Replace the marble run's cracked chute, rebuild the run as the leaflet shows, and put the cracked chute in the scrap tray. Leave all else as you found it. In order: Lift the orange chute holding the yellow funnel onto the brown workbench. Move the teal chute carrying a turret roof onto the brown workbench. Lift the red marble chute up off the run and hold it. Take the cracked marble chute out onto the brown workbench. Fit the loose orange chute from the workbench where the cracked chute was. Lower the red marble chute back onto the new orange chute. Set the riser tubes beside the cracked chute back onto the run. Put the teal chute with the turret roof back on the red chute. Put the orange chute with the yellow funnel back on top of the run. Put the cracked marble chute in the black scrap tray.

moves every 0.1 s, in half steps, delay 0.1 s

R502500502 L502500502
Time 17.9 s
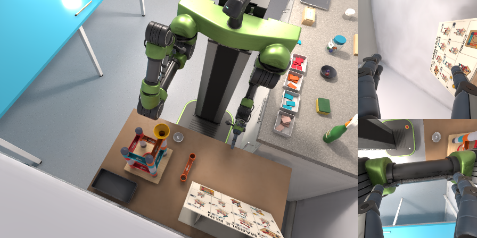C563 R493700428500600500461500408126t500425646i512574647m488574647e474724383 L589785373469437428475578442126t500575646i512426647m488426647e641772496

R502498502 L502498502
R502492502e500494500 L502492502e500494500
R500484502e500484500 L500484502e500486500
R500476502e500476500 L500476502e500476498
R501468504e500468500 L500468502e500468498
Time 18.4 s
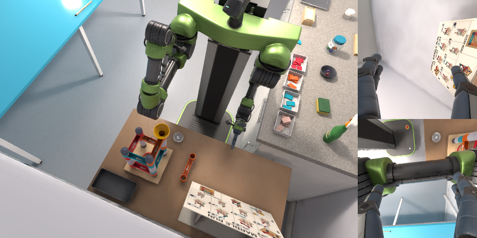C563 R493698428500600500461500408126t500425646i512574647m488574647e474723383 L589783373469437428475578442126t500575646i512426647m488426647e641771496

R501460504e500460500 L500460502e500460498
R502452502e500452500 L502452502e500452500
R502444502e500444500 L502444502e500446500
R502436502e500438500 L502436502e500442502
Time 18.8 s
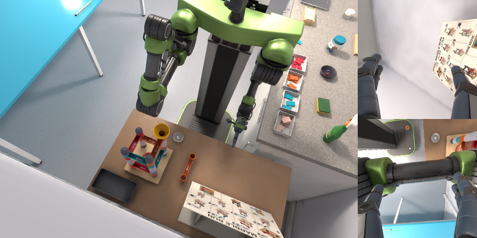C563 R493691428500600500461500408126t500425646i512574647m488574647e474717383 L589776373469437428475578443126t500575646i512426647m488426647e642764496

R502432502e500432500 L500432502e502442502
R502438502e500438500 L500438502e500444502
R500444502e500444500 L500444502e500446500
R500446502e500446500 L502444502e500446500
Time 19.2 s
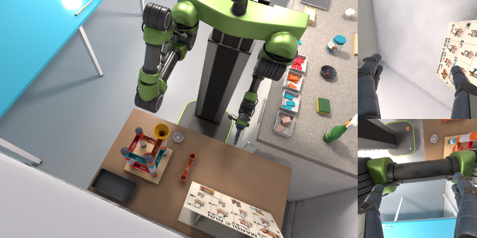C563 R493681428500600500461500408126t500425646i512574647m488574647e474706383 L589766373469437428475578443126t500575646i512426647m488426647e642755497

R500448502e500448500 L502446502e500448500
R501450504e500450500 L502450502e500450500
R501448504e500448500 L500450500e500450500
R501446504e500446500 L500446500e500448498
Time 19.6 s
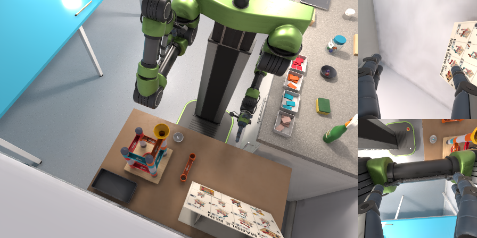C563 R493672428500600500461500408126t500425646i512574647m488574647e474697383 L589757373469438428475578443126t500575646i512426647m488426647e642746497

R502446502e500446500 L500446502e500446498
R502444502e500446500 L502444502e500444500
R502444502e500444500 L502442502e500444500
R502444502e500444500 L502444502e500444500
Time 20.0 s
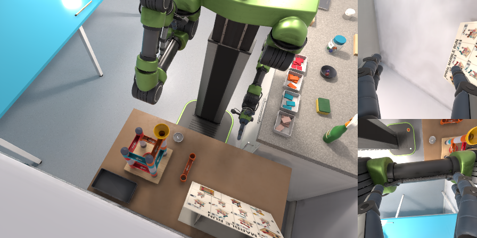C563 R493663428500600500461500408126t500425646i512574647m488574647e474688383 L589748373469437428475578443126t500575646i512426647m488426647e642737496

R502442502e500444500 L502442502e500444500
R502444502e500444500 L502444502e500446500
R500446502e500446500 L500446502e500448500
R499448504e500448500 L500448502e500448500
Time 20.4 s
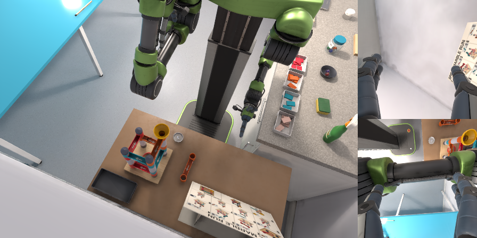C563 R493653428500600500461500408126t500425646i512574647m488574647e474679383 L589738373469437428475578443126t500575646i512426647m488426647e642727497

R499448504e500448500 L500448502e498448500
R501448504e500450500 L502448502e498448500
R502446502e500446500 L502446502e500448500
R502446502e500446500 L502446502e500448500
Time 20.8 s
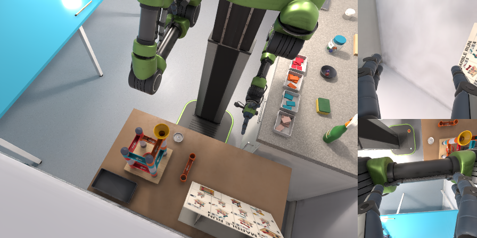C563 R493645428500600500461500408126t500425646i512574647m488574647e474670383 L589730373469437428475578443126t500575646i512426647m488426647e642719497

R502448502e500448500 L502448502e500448500
R502450502e500450500 L502450502e500448500
R502448502e500448500 L500448502e500448500
R501446504e500446500 L500444502e500448500
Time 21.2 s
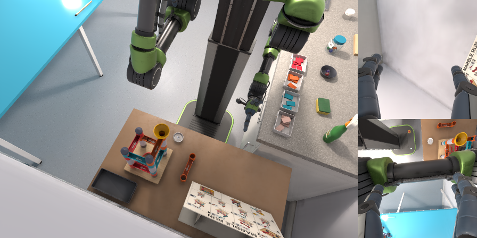C563 R493636428500600500461500408126t500425646i512574647m488574647e474661383 L589721373469437428475578443126t500575646i512426647m488426647e642710497

R501448504e500448500 L500446502e500448500
R501448504e500448500 L502448502e500448500
R502448502e500450500 L502450502e500448500
R502446502e500446500 L502446502e500448500
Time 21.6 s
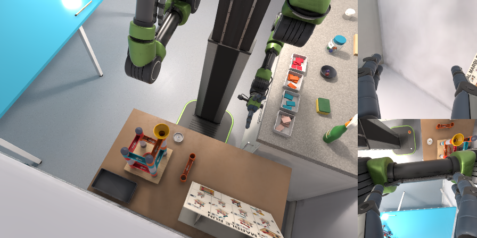C563 R493627428500600500461500408126t500425646i512574647m488574647e474652383 L589712373469438428475578443126t500575646i512426647m488426647e642701497

R502448502e500448500 L502448502e500448500
R502448502e500448500 L502448502e500448500
R501448504e500448500 L502448502e500448500
R501446504e500448500 L502446502e500448500
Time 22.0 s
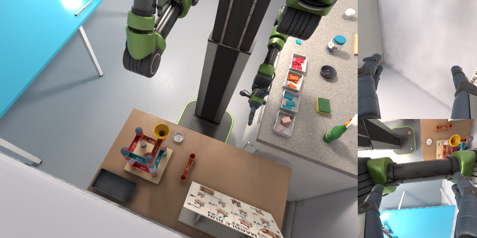C563 R493619428500600500461500408126t500425646i512574647m488574647e474644383 L589703373469437428475578443126t500575646i512426647m488426647e642692497

R501446504e500448500 L500446502e500448500
R500448502e500448500 L501448504e500448500
R500452502e500452500 L502452502e500450498
R502458502e500460502 L502458502e500452498
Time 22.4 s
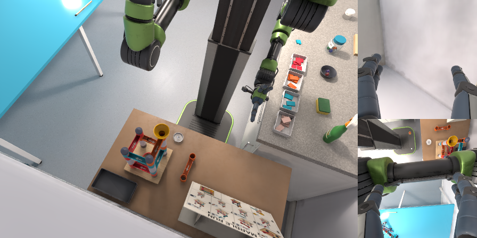C563 R493610428500600500461500408126t500425646i512574647m488574647e474635383 L589695373469437428475578443126t500575646i512426647m488426647e642684497

R501466504e500466500 L500466502e499460496
R501474504e500476500 L500474502e498470498
R501484504 L502484502e500482500
hold
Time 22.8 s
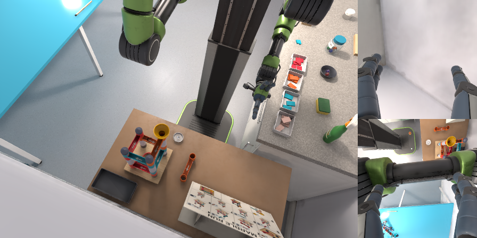C563 R493604428500600500461500408126t500425646i512574647m488574647e474629383 L589689373469438428475578443126t500575646i512426647m488426647e641676496

hold
hold
R504502501509496493500t500506500i500494500m500494500 L497498492504500503500t500494500i500506500m500506500
R508506497518492486500t500512500i500488500m500488500 L493498477508500503500t500488500i500512500m500512500
R513512494533488478500t500511500i500489500m500489500 L485500458510500501500t500489500i500511500m500511500
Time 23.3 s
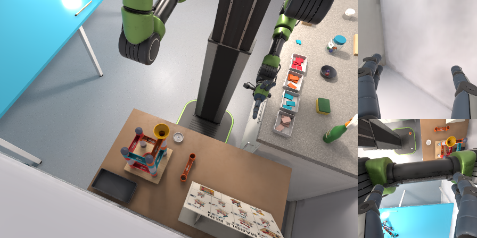C563 R493604428501600501461501408126t500426646i512572647m488572647e474628383 L589689372470438428475578443126t500574646i512428647m488428647e642676496

R515516490544486471500t500511499i500490499m500490499 L476504440512500498500t500489499i500510499m500510499
R522520487558482461500t500511499i500489499m500489499 L466506419515500496500t500489499i500511499m500511499
R526524485567482452500t500511500i500489500m500489500 L459506400517500494500t500489500i500511500m500511500
R530522486573482447500t500512500i500488500m500488500 L453502383519500494500t500488500i500512500m500512500
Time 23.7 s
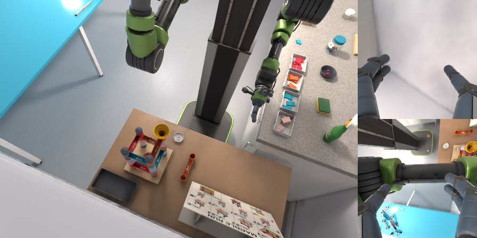C563 R496606427515596525471528409098t500442645i512557647m488557647e478643384 L585690363469443424475582448098t500558645i512443647m488443647e640682491

R532520484578484444500t500513500i500487500m500487500 L450496374520500499500t500487500i500513500m500513500
R535518482580486442500t500512500i500488500m500488500 L460488376524496513500t500488500i500512500m500512500
R535518482580490442500t500512500i500488500m500488500 L477484386528492530500t500488500i500512500m500512500
R535516478582494444500t500503500i500497500m500497500 L495484402531488542500t500497500i500503500m500503500
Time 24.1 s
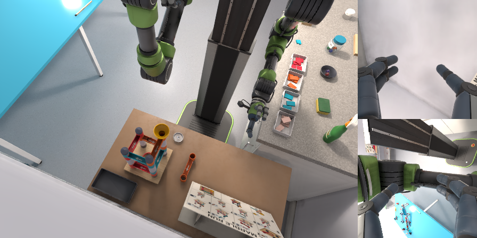C563 R502609425537567565496571430068t500457645i512542646m488542646e486669393 L578690342470451418475587457068t500543645i512458646m488458646e632697475

R534514474584498446500t500513498i500490499m500490499 L507486418532486551500t500487498i500510499m500510499
R537514466585502449500t500502500i500499500m500499500 L513490431531486553500t500498500i500501500m500501500
R537516461585506451500t500513498i500490499m500490499 L516494440531486554500t500487498i500510499m500510499
R538520453587510453500t500500501i500500501m500500501 L517498444531486554500t500501501i500501501m500501501
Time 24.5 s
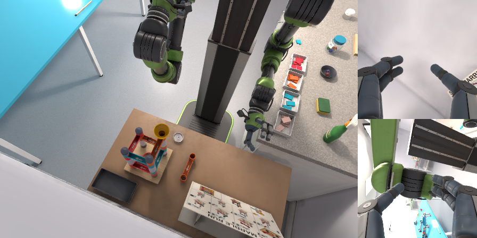C563 R508611420548514587524593471049t500467645i512534646m488534646e496692412 L578688326488461409455584470049t500533645i512466646m488466646e627706461

R539524447588514457500t500498500i500499500m500499500 L515500447531484556500i500501500m500501500
R542532441591518464500t500495501 L510502453533484557500
R544540437593520470500 L507502459533486557500i500499500m500499500
R549552434594524476500 L501502464535486559500
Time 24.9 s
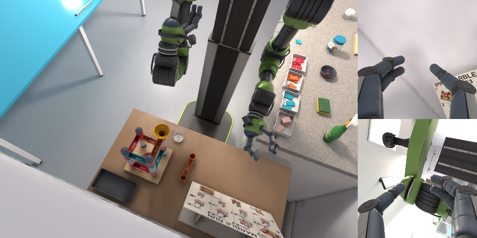C563 R515613411550458576547587517048t500467645i512532646m488532646e505708437 L581688316507477403431569479047t500533646i512468646m488468646e623709451

R553560432595526484500 L496500467535488559500
R561574431596528492500 L489500472537488559500
R569586432596528503500 L485500476537490559500
R579604438595526512500 L478498483539490559500
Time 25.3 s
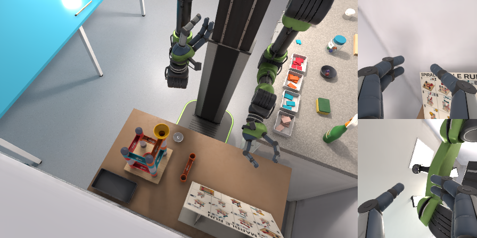C563 R523621398551421534560561551049t500466645i512532646m488532646e510713466 L581690310518501402412546485048t500533646i512468647m488468647e618712442

R582618446596524523500 L473496492541492558500
R582632456595518531500 L465496506545494558500
R575642465594512534500 L459496519547496557500
R557652477593506532500 L453500536552500553500
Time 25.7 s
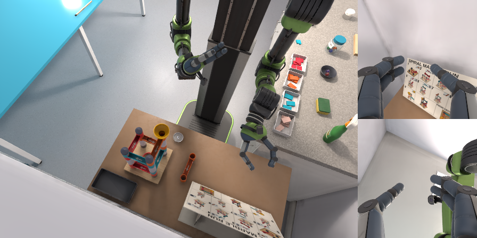C563 R537640386560423480564533569049t500466645i512532646m488532646e509711493 L577690308518530406402517487048t500533646i512468647m488468647e614713431

R538650487589502526500 L450504546552502547500
R521616497568500517500 L460506541544504534500
R512574504543500510500 L472508531530504520500
R505542505526500505500 L484508518517504508500
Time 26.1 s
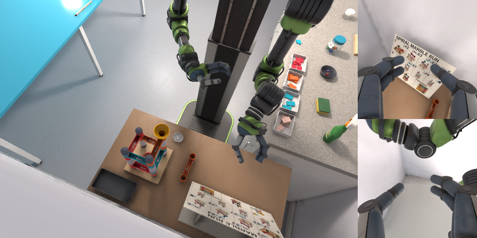C563 R545666382570452447563505578049t500466645i512532646m488532646e504704510 L568691314505559419401492488048t500533646i512468647m488468647e611713423

R503530504518500502500 L488508513511504506500
R502526502516500502500 L491508511512504504500
R499526504514500502500 L490508513512502504500
R499526504514500502500 L488506513512502504500
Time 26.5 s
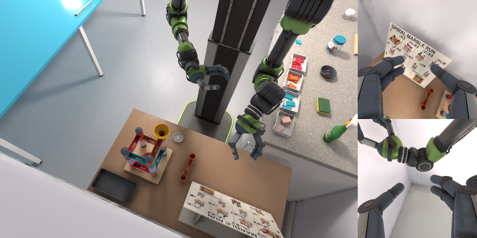C563 R545673383571461441563497578049t500466645i512532646m488532646e503702514 L566693317500566425401488489048t500533646i512468647m488468647e610713421

R501526506514498502500 L488506513509502505500
R503526506514498504500 L488506513509504505500
R503526504514500504500 L490508513510504503500
R501526504514500502500 L490508513512504504500
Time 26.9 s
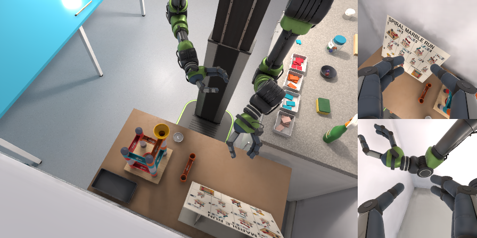C563 R545677383572467439562491578049t500466645i512532646m488532646e503701516 L563695319497571429401486490048t500533646i512468647m488468647e609713420

R499526504516502502500 L491508511512502504500
R501540508524502503500 L478516513518506504500
R503586525545500508500 L447538521532514502500
R508634545567498515500 L411556531546526500500
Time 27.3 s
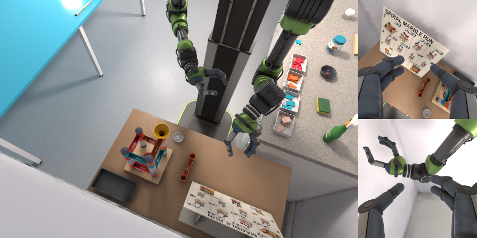C563 R545683383572475436562485577049t500466645i512532646m488532646e503700518 L561697321494575435402485491048t500533646i512468647m488468647e608713419

R513664570578494524500 L380558541549534496500
R511672586576488536500 L363548549543540494500
R499666599568484551500 L357534564531542492500
R479658602558482566500 L360522581523544491500
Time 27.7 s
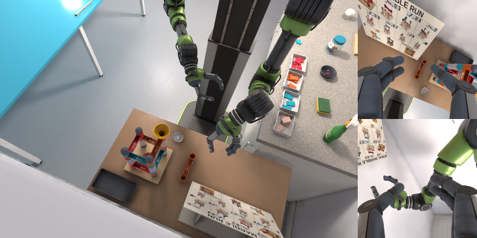C563 R547708393575510434564463568049t500466645i512532646m488532646e499694526 L543706327486589457401487504048t500533646i512468647m488468647e602711409

R449642600548484581500 L367514596517544492500
R419626592539486590500 L373510606513542494500
R390602584532490595500 L380508615511542495500
R371580578528494598500 L385506622509542495500
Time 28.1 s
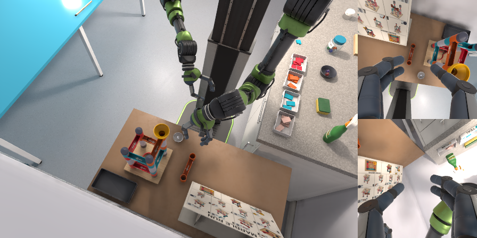C563 R539735409565558451572473564049t500466645i512532646m488532646e494689531 L520710341483594472404491527048t500533646i512468647m488468647e593709405

R355558576526498598500 L392506631506542497500
R345538575524500598500 L402504634506540497500
R344514568520502595500 L416502634506538497500
R353494563517504589500 L431498628504534497500
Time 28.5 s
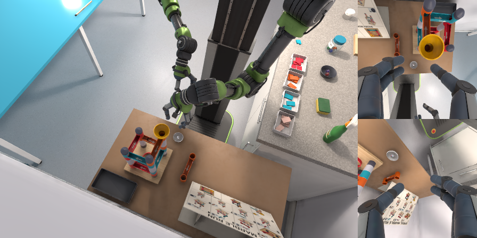C563 R515747423524590464576505564049t500466645i512532646m488532646e488684535 L500711362480596481413492549048t500533646i512468647m488468647e585707407

R372476554514506578500 L445498616504530497500
R393468545510506566500 L457498599502524498500
R419466534507506551500 L470498577502520498500
R443472523505504537500 L481498556502514500500
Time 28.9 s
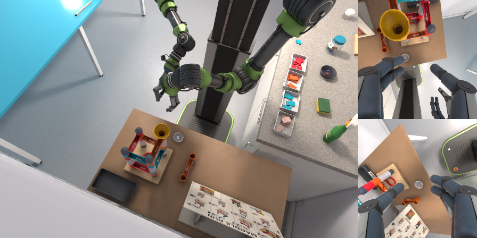C563 R490745433480594472569534564049t500466645i512532646m488532646e479679536 L489711382480597486423493564048t500533646i512468647m488468647e579706410

R468484512503504523500 L490498531
L498498514502504500500
hold
R502498500
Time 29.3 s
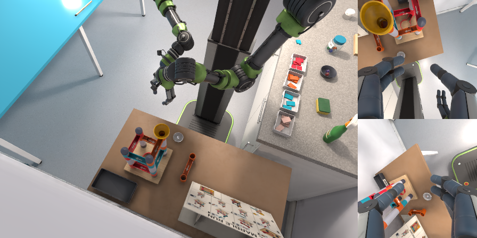C563 R482742436464590475564544564049t500466645i512532646m488532646e477678536 L486711389479597488427493568048t500533646i512468647m488468647e577706412

hold
hold
hold
hold
R506498501 L506498503
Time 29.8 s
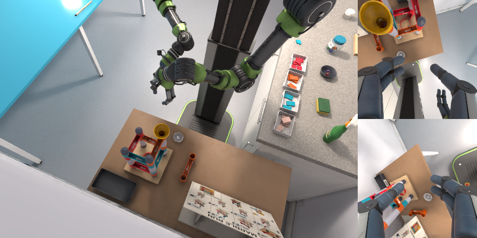C563 R482742436463590475563544564049t500466645i512532646m488532646e477678536 L486711389479597489428493568048t500533646i512468647m488468647e577706412

hold
R506498501
hold
hold
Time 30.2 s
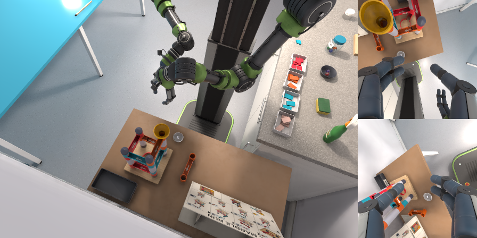C563 R482742436463590475563544564049t500466645i512532646m488532646e475678534 L486711390479597489427493568048t500533646i512468647m488468647e577706412

hold
B501499502
B507493511
B518484526
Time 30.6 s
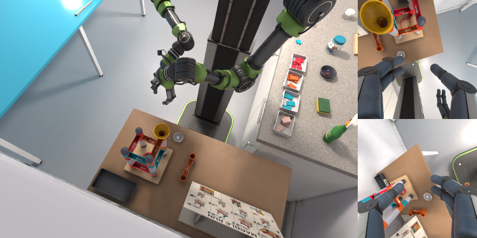C563 R482742436463589475563544564049t500466645i512532646m488532646e474678534 L486711389479597488427493568048t500533646i512468647m488468647e577706412

B530475543
L489506491 B539469555
B545464563
B548462567
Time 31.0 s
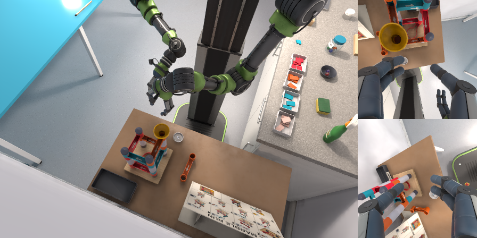C563 R473742417467589470554544572049t500466645i512532646m488532646e455678516 L483711371481597486419493558048t500533646i512468647m488468647e570706406

B547462567
B542466560
B534472550
B524481536
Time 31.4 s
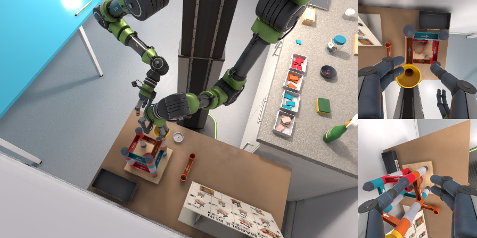C563 R461742386474590465540543581049t500466645i512532646m488532646e425678480 L479712343484597483409493542048t500533646i512468647m488468647e560706395

B512490519
hold
hold
hold
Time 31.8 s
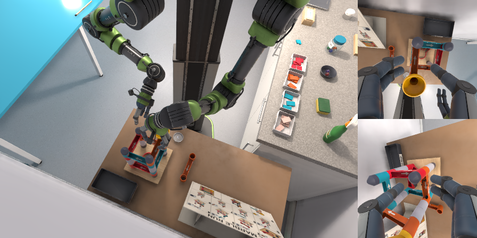C563 R460742378475590463536544582049t500466645i512532646m488532646e416678465 L481711336485597482407492537048t500533646i512468647m488468647e558706391

hold
hold
hold
hold
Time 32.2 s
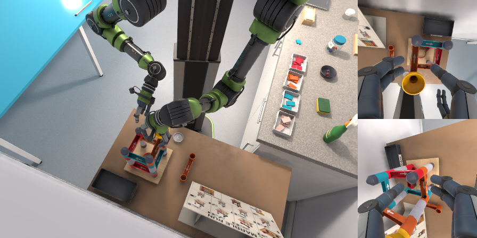C563 R461742379475590463536544582049t500466645i512532646m488532646e417678467 L481711337485597482408493537048t500533646i512468647m488468647e558706391

hold
hold
hold
hold
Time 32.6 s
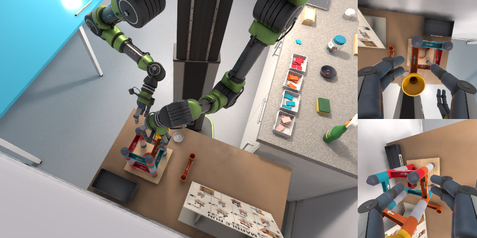C563 R461742379475590463536544582049t500466645i512532646m488532646e417678467 L481711337485597482408493537048t500533646i512468647m488468647e558706391

hold
L502504500
L502526500501500504500
L502552500503500504500
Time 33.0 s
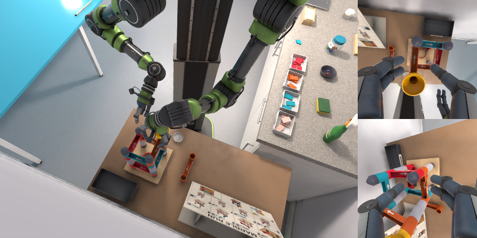C563 R461742379475590463536544582049t500466645i512532646m488532646e417678467 L481712337485597482408493537048t500533646i512468647m488468647e558706391

L502566498515502496500
L500568500524502485500
L498568500527504477500
L496576501523504475500
